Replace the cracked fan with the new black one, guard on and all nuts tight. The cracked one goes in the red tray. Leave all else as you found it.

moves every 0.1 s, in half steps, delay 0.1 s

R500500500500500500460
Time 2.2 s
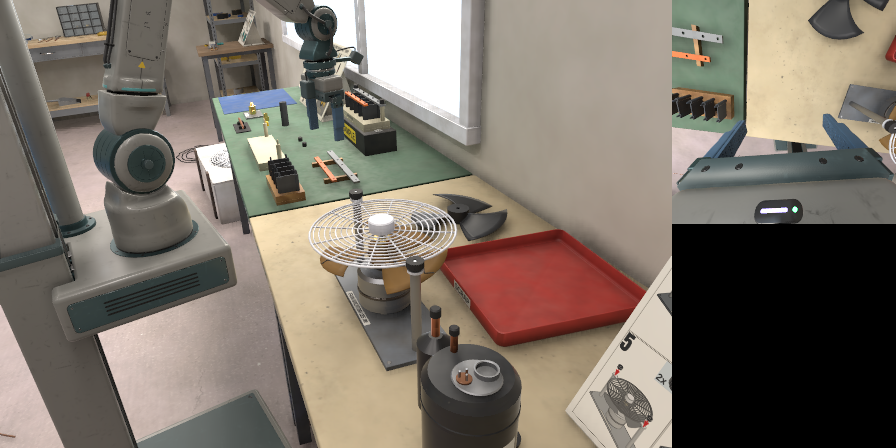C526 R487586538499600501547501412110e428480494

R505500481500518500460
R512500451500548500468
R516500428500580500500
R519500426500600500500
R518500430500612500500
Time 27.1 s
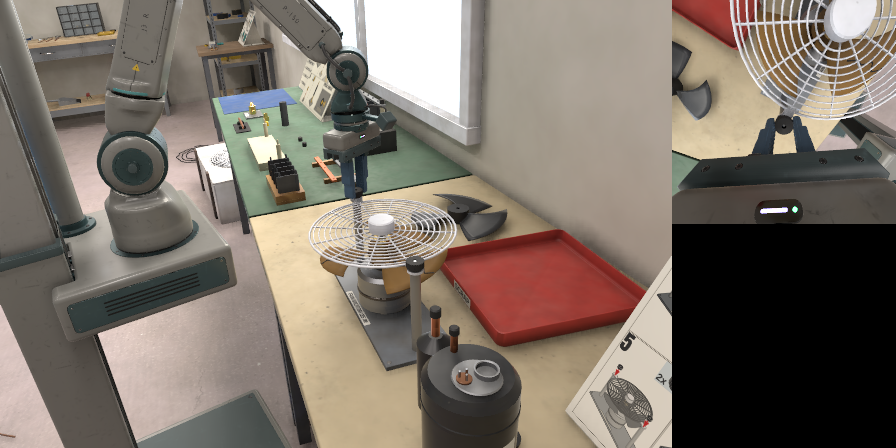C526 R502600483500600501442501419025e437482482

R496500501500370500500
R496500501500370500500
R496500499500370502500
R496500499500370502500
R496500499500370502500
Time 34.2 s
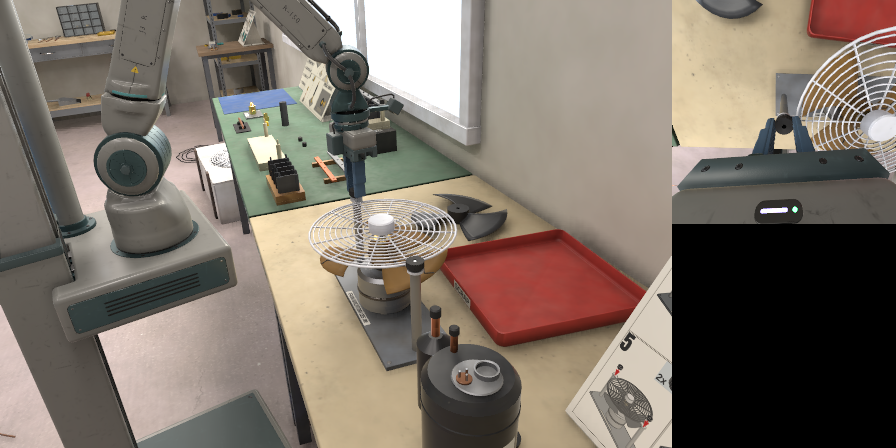C526 R501600483499600501557501418024e437481477

R496500499500370502500
R496500499498370500500
R498500500498370500500
R498498500500396500500
R498494500500444502500
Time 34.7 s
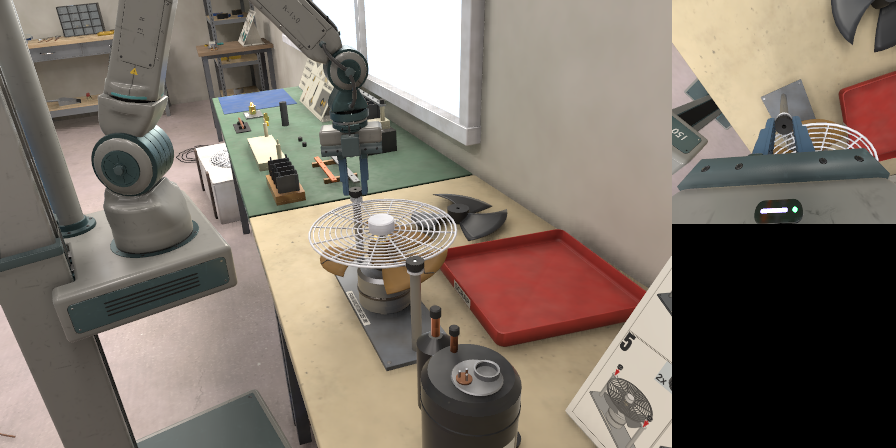C526 R500600482500600499600500504024e437481474

R498492500
R498494500
hold
hold
R505474505500502500500
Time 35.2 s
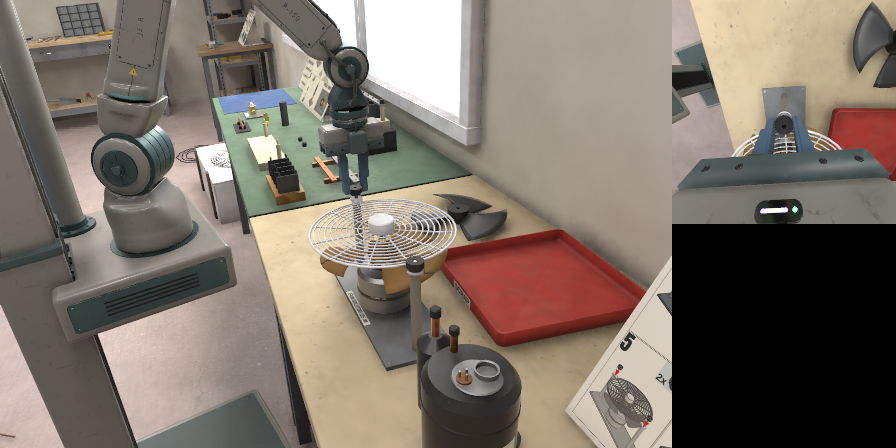C526 R500599482499600499596501528024e436481473

R514452513500508500500
R538454539500532500500
R560480563500558500500
R578500578500578500500
R578508578500588500500
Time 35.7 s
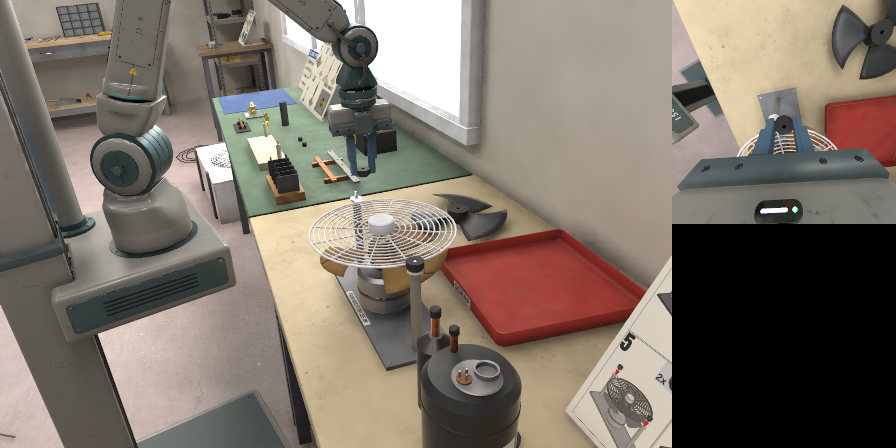C526 R509592491499600499600501501024e441483477

R571526573500592498500
R562552565500592498500
R543582544500592498500
R522600524502592500500
R509610508502592498500
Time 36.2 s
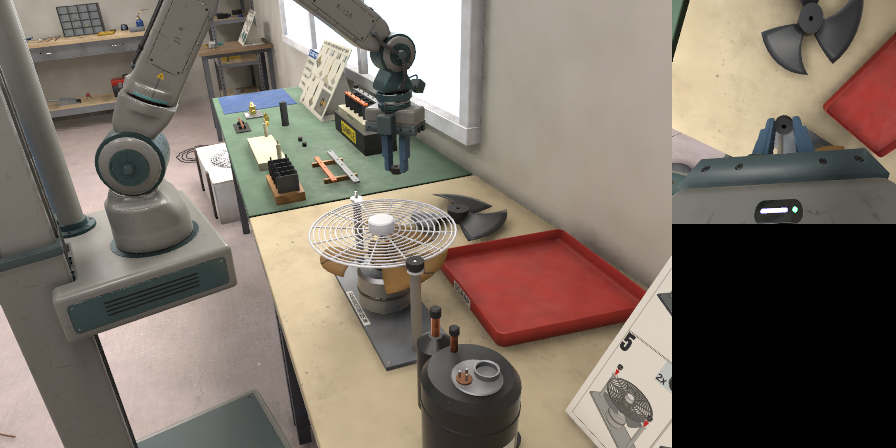C526 R524604507499600500572501430024e458494488

R502610502500584498500
R500606500500560500500
R498600500500532500500
R500586498
R498570500
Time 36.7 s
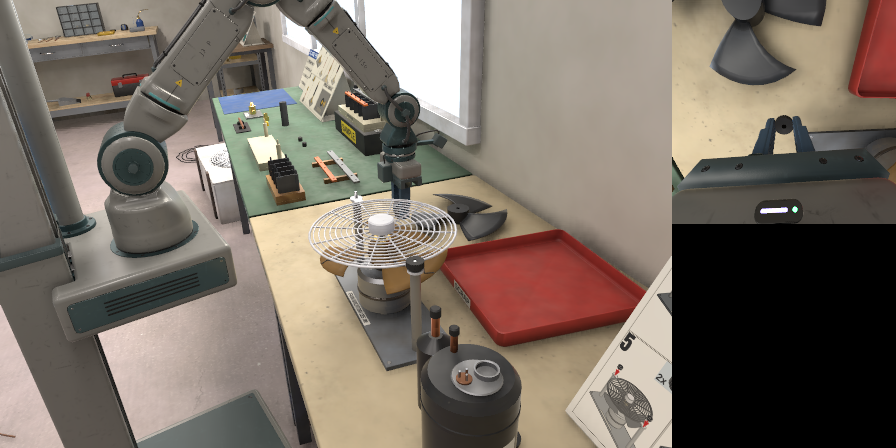C526 R524628508499600501528501404024e468504495

R500550500
R500538498
R500520498
hold
hold
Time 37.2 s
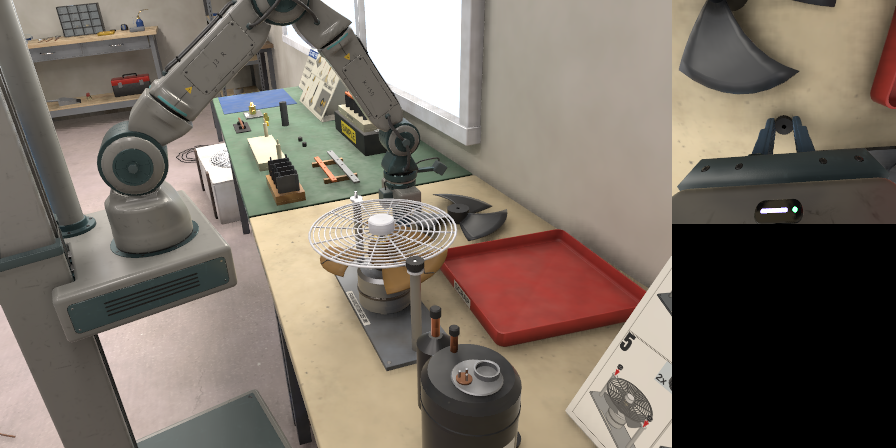C526 R524640507499600501527501404024e474511496

R498502500500500500524
hold
hold
hold
R500480500
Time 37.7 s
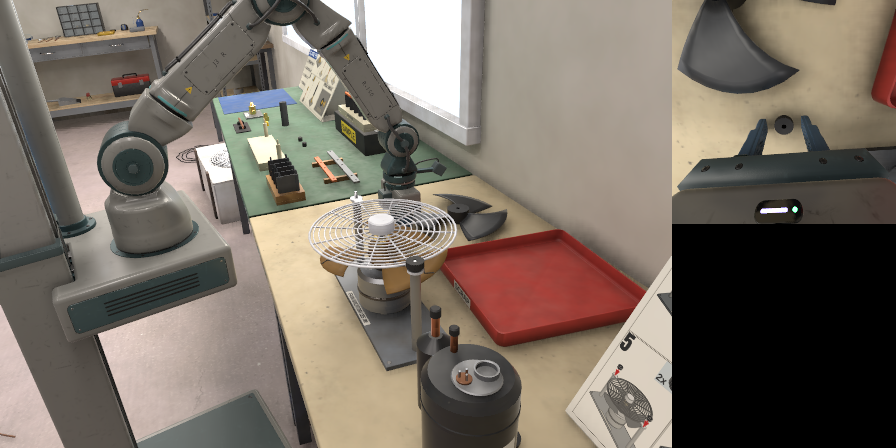C526 R524640507499600501527501404048e474511496

R500446500
R500410500500506500500
R500392500500516500500
R500384498500536500500
R500382498500564502500
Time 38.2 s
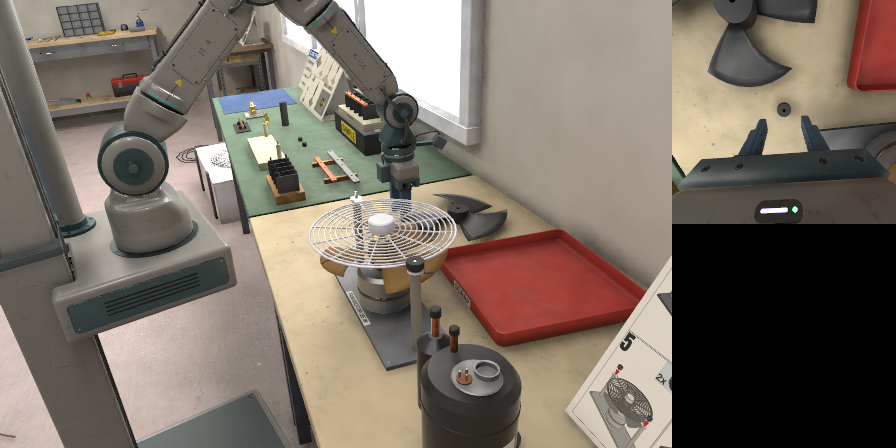C526 R524622507500600501520501402048e467502495

R501382494500588502500
R500386488500600500500
R500402464500602500500
R497424431500604500500
R496454402500604502500
